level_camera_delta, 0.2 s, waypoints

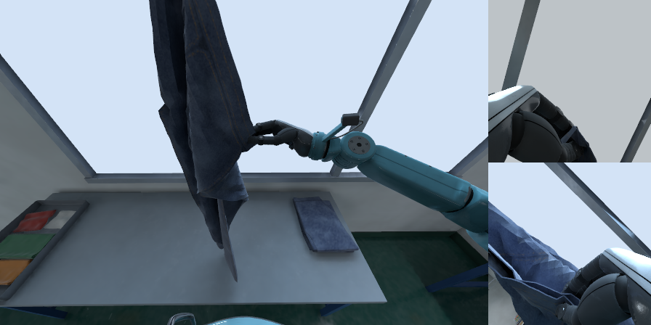R 17 195 316, -93 -1 -37, -37 0 93, 0, tips 15 42 122, 20 57 125, 4 56 124. L -94 -117 369, 89 42 20, 14 17 -98, 0, tips 15 -42 122, 19 -56 125, 4 -56 124. Base. Head 0 40. Camera 1014, 0 64 77, 100 0 0

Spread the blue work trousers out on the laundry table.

R530480509509506489500t503521490i499483493m500493497 L492502500500500500500t504479490i501517493m501507496 B500500500
